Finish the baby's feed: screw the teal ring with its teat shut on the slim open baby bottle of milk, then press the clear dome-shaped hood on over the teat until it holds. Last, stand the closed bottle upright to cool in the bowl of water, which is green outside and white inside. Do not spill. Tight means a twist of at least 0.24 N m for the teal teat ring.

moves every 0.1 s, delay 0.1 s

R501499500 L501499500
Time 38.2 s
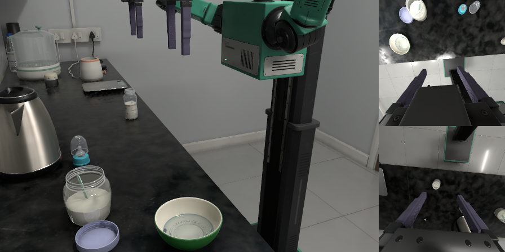C522 R453536536500600500537500407080e479507595 L491532443500600500463500593080e564479428

R501500501
R502501502499501499500
R502501503499502499500e503498504
R502500504498503498500
R502501504498504498500
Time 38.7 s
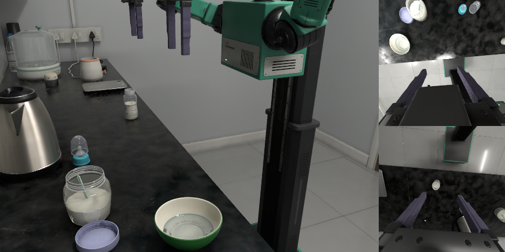C522 R454536536501600499536499407080e480507596 L491532442500600500463500593080e564479428

R501502504497505497500
R500503505497506496500
R501504507496506496500
R501505508496507495500
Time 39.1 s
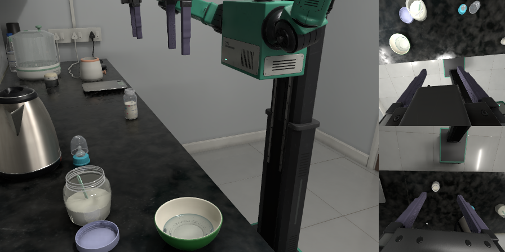C522 R454537538506600495528494404080e481508598 L491532442500600500463500593080e564479428

R501505507495508494500
R501506507495509494500
R501506509494510494500
R501507510494511493500
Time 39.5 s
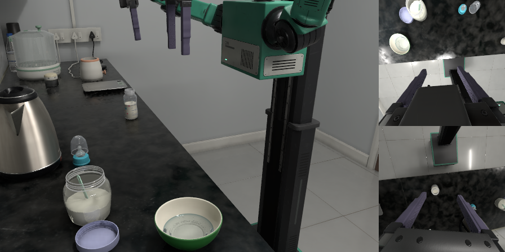C522 R453540541513598487516485402080e483512603 L491532443500600500463500593080e564479428

R501508510493512492500
R501510510493513492500
R501511510493513492500
R502511509492513491500
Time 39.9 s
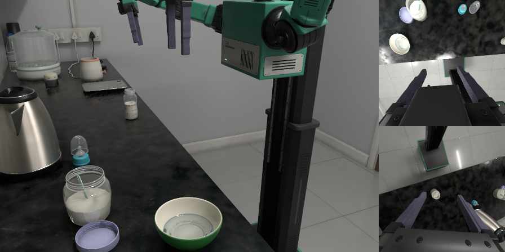C522 R453544546520594474496474403080e487516608 L491532443500600500463500593080e564479428

R501510508492513491500
R501510507493513492500
R501510507493513492500
R501510507492512492500 L502500500
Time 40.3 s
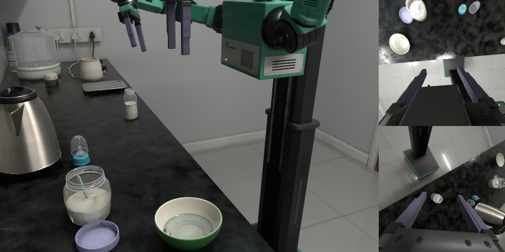C522 R453548549526587459473466410080e493520614 L491532443500600500463500593080e564479428

R500510507492513492500
R500511506493513492500
R500512506493513491500
R500512506493513491500
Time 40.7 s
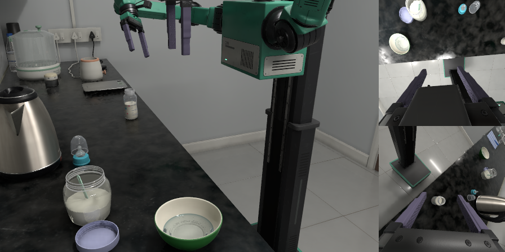C522 R453553552527579444452461421080e499523618 L491532443500600500463500593080e564479428

R500512506493513492500
R501513505492513492500
R501512504492513492500
R500512503493512492500
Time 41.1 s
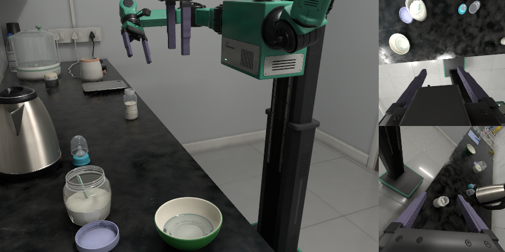C522 R452559555525568431433461437080e506525621 L491532443500600500463500593080e564479428

R499513503493512492500
R498514502492513492500
R498514502492514492500
R498514502493513492500
